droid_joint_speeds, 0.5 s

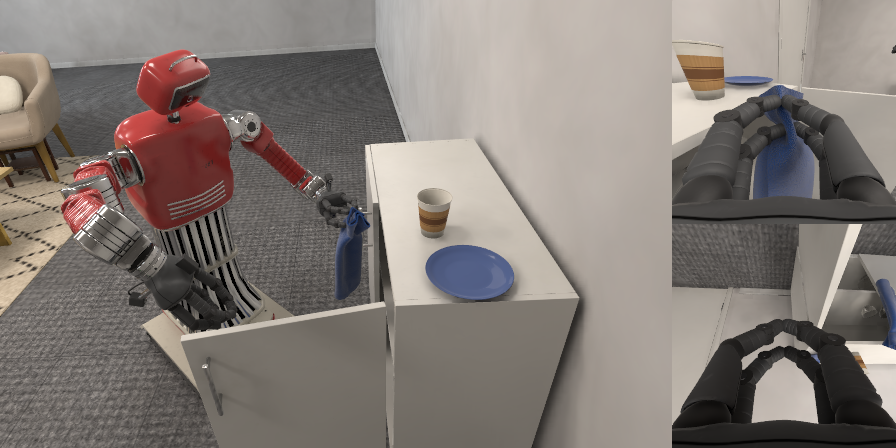R joints 121 23 -91 18 118 -84 -143, 815 -308 934, 36 44 -82, -77 64 1, 0, tips 18 -7 147, 18 4 147, -18 5 147, -18 -5 147. L joints 24 35 -16 127 3 -28 124, 637 196 824, 94 -33 9, -33 -94 1, 0, tips 19 4 147, 18 -11 146, -18 -3 143, -18 17 148. Torso joints 195. Camera 1391 -543 1494, -62 57 -55, 70 71 -6

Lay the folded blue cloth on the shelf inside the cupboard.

[-0.08, 0.20, 0.66, 0.47, -0.59, -0.09, 0.27, 1.00, 0.000, -0.016, 0.008, 0.000, 0.024, 0.012, 0.000, 0.023, 0.012, 0.000, -0.025, 0.012, -0.03, -0.18, 0.17, 0.07, 0.25, -0.01, -0.40, 1.00, 0.000, 0.000, 0.000, 0.000, 0.000, 0.000, 0.000, 0.000, 0.000, 0.000, 0.000, 0.000, -0.089]
